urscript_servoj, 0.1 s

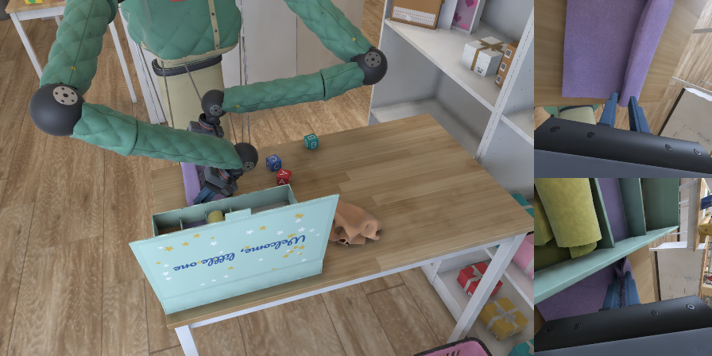R joints 80 26 -124 107 -106 104 99, 571 -190 27, -12 -72 -68, -11 -67 73, 7. L joints 59 25 -104 126 48 -62 98, 388 -134 54, -7 -41 -91, -14 -90 42, 20. Torso joints 836. Base. Camera 1492 -335 962, -67 28 -68, 42 91 -4
servoj([1.3896, 0.4534, -2.1615, 1.8666, -1.8535, 1.8160, 1.7236]) # right
rq_move(239) # right
servoj([1.0326, 0.4358, -1.8080, 2.2031, 0.8387, -1.0903, 1.7106]) # left
rq_move(208) # left
set_torso([0.836])
set_base([0.000, 0.000, 0.0000])

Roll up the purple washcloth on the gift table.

servoj([1.3901, 0.4541, -2.1614, 1.8678, -1.8538, 1.8158, 1.7241]) # right
rq_move(243) # right
servoj([1.0819, 0.3562, -1.8244, 2.1880, 0.8932, -1.2473, 1.7673]) # left
set_torso([0.835])
set_base([0.000, 0.000, 0.0002])
